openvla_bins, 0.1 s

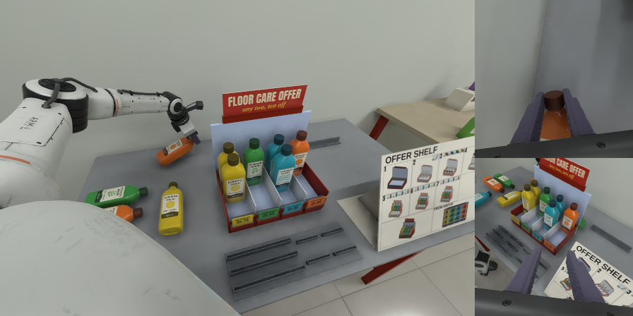R 438 -15 283, -56 17 81, 66 -50 56, 44. L -192 -91 854, 11 35 93, 53 77 -35, 32. Base. Head 36 42. Camera 592, 0 -74 -67

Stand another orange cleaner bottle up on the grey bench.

128 128 128 128 128 128 88 123 121 126 133 126 116 45 128 128 128 128 128
